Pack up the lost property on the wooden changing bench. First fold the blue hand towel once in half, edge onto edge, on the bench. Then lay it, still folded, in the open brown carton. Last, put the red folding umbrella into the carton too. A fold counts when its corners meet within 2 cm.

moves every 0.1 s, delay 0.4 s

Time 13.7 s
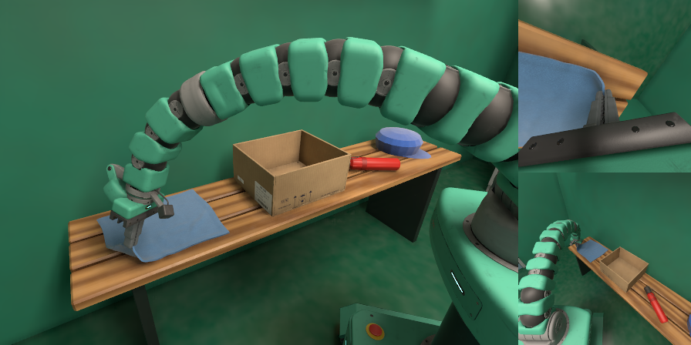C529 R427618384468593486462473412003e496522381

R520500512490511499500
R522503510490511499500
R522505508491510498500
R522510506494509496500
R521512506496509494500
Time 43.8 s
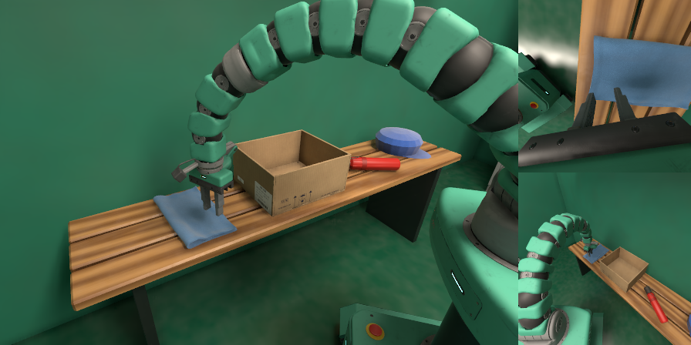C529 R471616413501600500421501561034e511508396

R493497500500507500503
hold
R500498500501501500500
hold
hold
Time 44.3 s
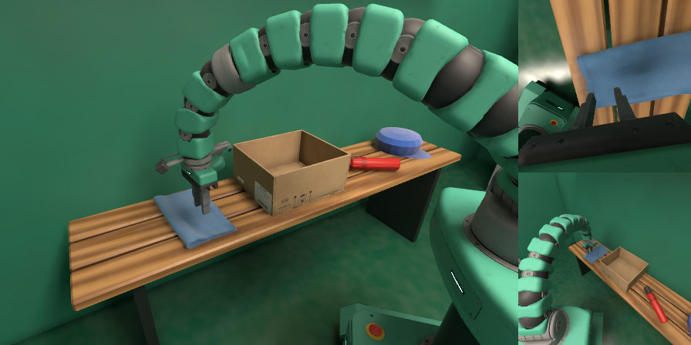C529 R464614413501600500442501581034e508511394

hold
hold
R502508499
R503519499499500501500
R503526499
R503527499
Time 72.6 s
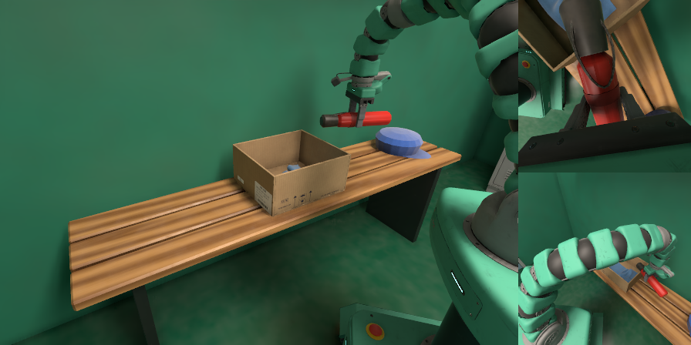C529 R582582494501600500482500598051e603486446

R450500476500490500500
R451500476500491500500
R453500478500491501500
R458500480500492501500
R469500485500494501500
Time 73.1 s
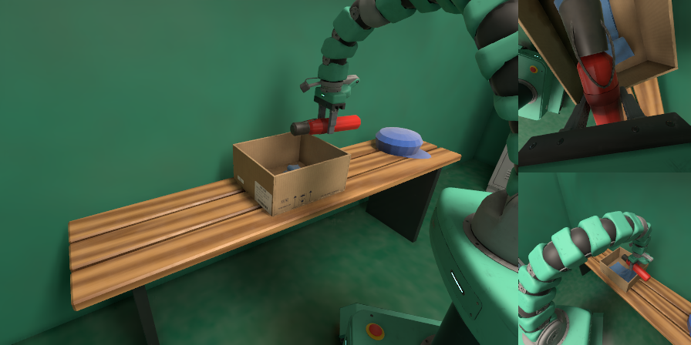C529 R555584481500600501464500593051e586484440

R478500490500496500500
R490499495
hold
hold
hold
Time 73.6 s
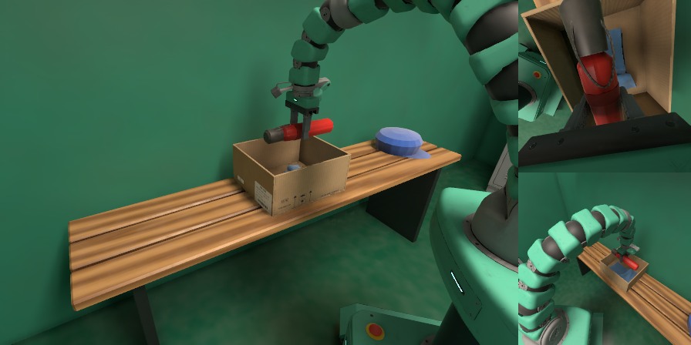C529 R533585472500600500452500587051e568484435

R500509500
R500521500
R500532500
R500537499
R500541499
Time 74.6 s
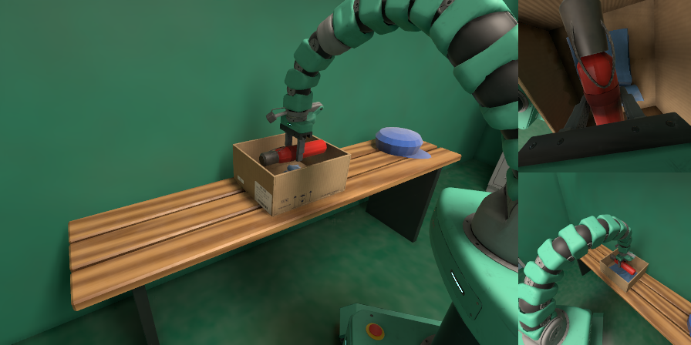C529 R531606471501600500451500587051e562496438

R501508499
R501501499
hold
hold
hold
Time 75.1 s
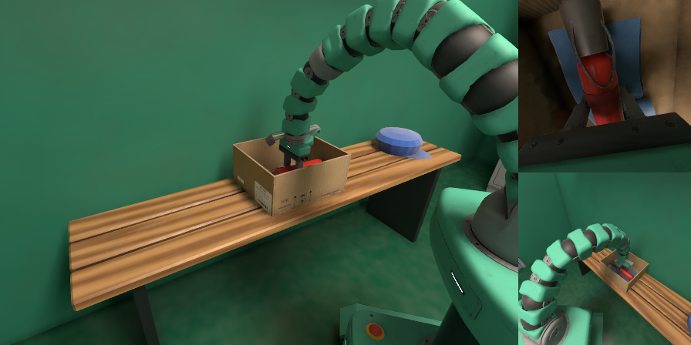C529 R531622471500600500451500587051e558510442

R500500500
R500503500
R500504500
R500504500
R501504499
R501504499
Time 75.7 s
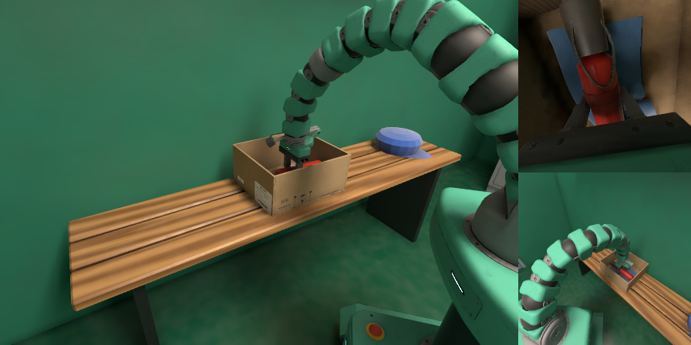C529 R531623471500600500451500587051e558510442

R500503500500500501500
R500504500
R500504500
R500496500
hold
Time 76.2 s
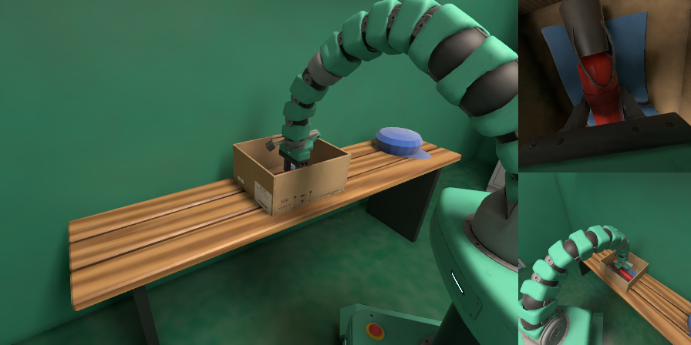C529 R531626470500600500451500587051e557513442

hold
hold
hold
hold
R500499500500500500521
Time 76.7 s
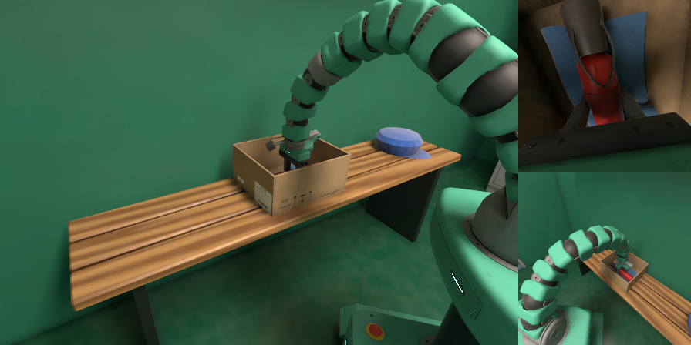C529 R531627470500600500451500587051e557513442

hold
hold
hold
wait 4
R501493500
R501483500
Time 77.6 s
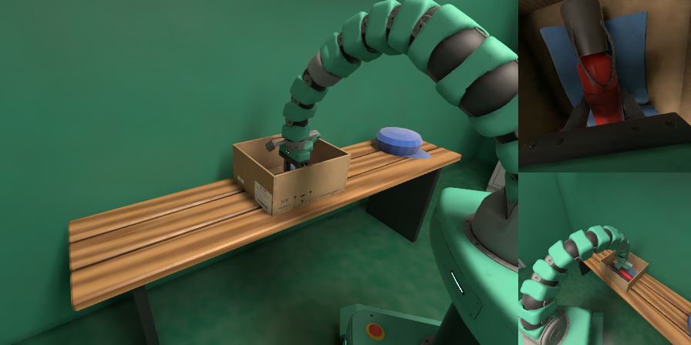C529 R531627471500600500451500587067e557513442

R500470500
R500458500
R501449500
R501447500
R500445501
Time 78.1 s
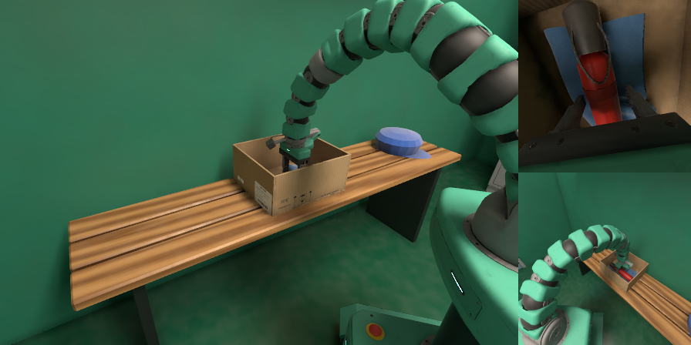C529 R531623470500600500451499587072e558511442

R500444500
R500447500
R500452499
R500460499
R500472500
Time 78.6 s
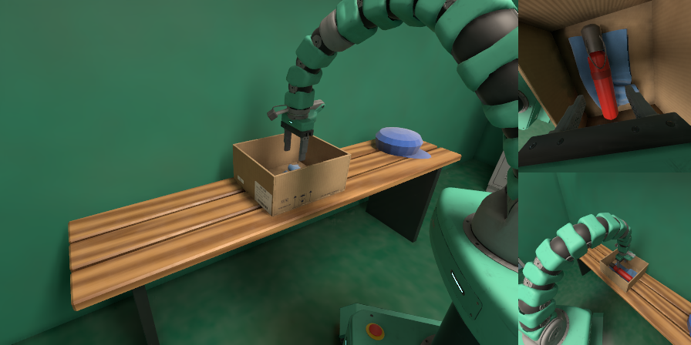C529 R531598471499600501451499587072e563492437

R500483500
R500492499
hold
hold
hold
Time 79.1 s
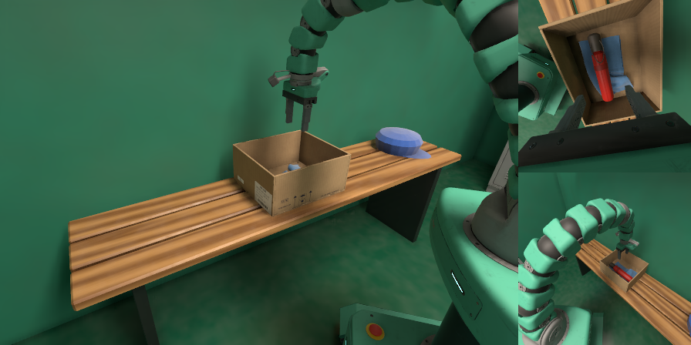C529 R531575471499600501451499587072e567479431

hold
hold
hold
hold
hold
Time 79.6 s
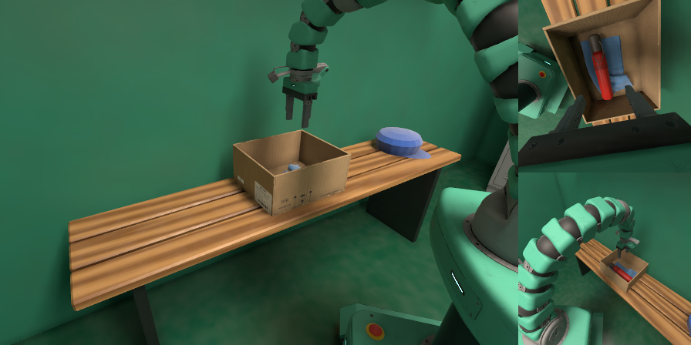C529 R531574471500600500451500587072e567478431

hold
hold
hold
hold
hold
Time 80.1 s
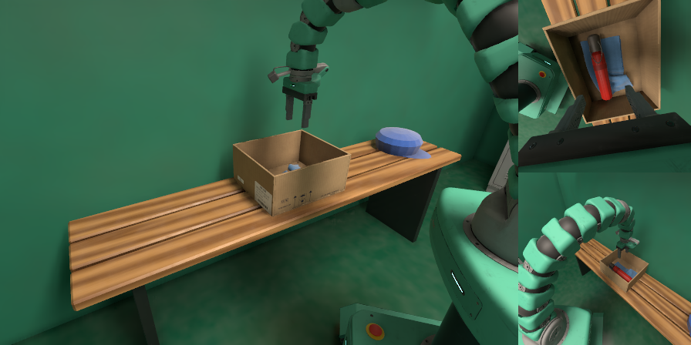C529 R531574470500600500451500587072e567478431

hold
hold
hold
hold
hold
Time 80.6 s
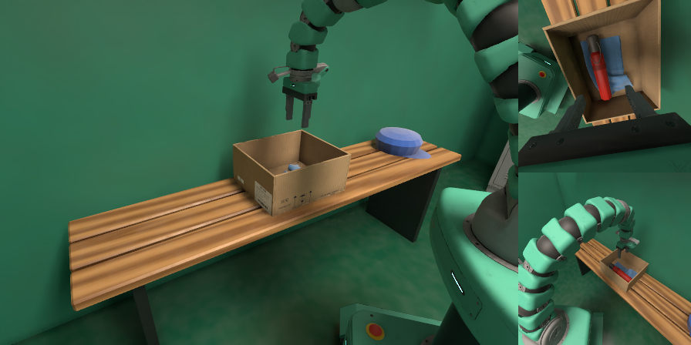C529 R531574471500600500451500587072e567478431

hold
hold
hold
hold
hold
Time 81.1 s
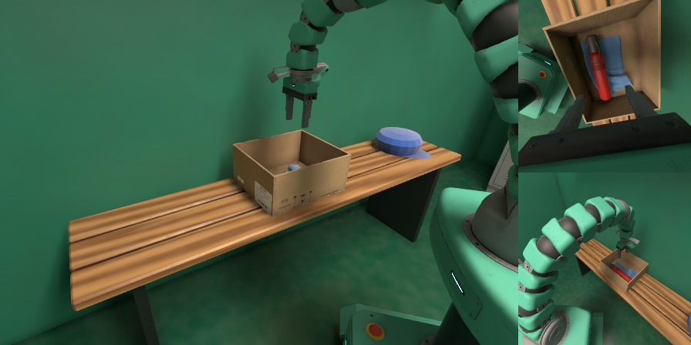C529 R531574470500600500451500587072e567478431

hold
hold
hold
hold
hold
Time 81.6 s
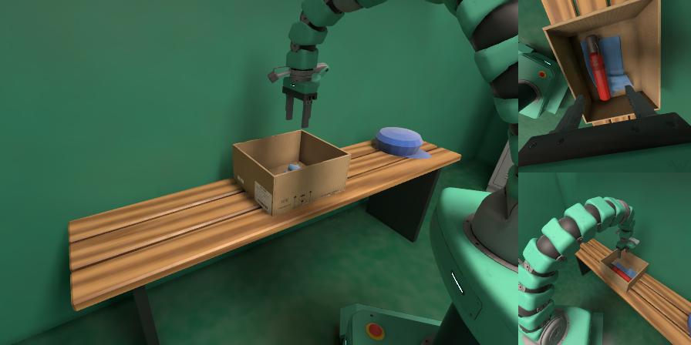C529 R531574470500600500451500587072e567478431

hold
hold
hold
hold
hold
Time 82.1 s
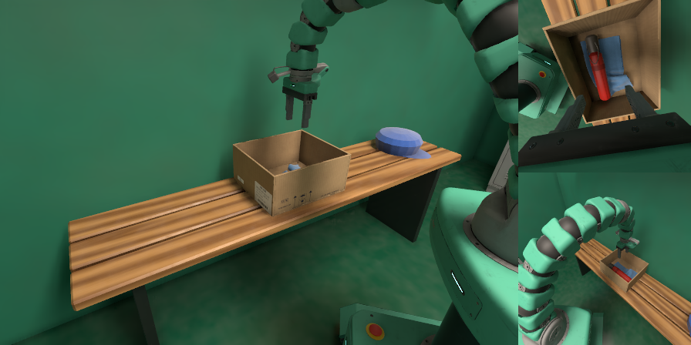C529 R531574470500600500451500587072e567478431

done
